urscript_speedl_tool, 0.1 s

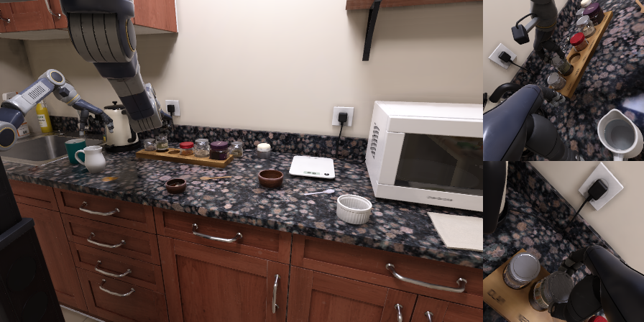R -384 312 1201, 1 100 0, 16 0 99, 47, tips 15 14 125, 23 76 126, 6 77 125, -10 43 56, -22 42 50. L -612 258 1071, 0 100 -3, -81 -1 -58, 95, tips 15 9 124, 24 -101 125, 6 -102 125, -10 -40 66, -21 -39 60. Base. Camera 409, 0 35 94, 100 1 0

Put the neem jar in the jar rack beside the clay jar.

speedl(in_tool([0.000, -0.001, 0.042, 0.03, -0.04, 0.59]), a=5) # right
rq_move(169) # right
set_thumb([0.000, 0.000, 0.000]) # right
set_index([0.000, 0.000, 0.000]) # right
set_middle([0.000, 0.000, 0.000]) # right
set_ring([0.000, 0.000, 0.000]) # right
set_little([0.000, 0.000, 0.000]) # right
speedl(in_tool([0.000, 0.000, 0.000, 0.00, 0.00, 0.00]), a=5) # left
rq_move(1) # left
set_thumb([0.000, 0.000, 0.000]) # left
set_index([0.000, 0.000, 0.000]) # left
set_middle([0.000, 0.000, 0.000]) # left
set_ring([0.000, 0.000, 0.000]) # left
set_little([0.000, 0.000, 0.000]) # left
set_base([0.000, 0.000, 0.00])
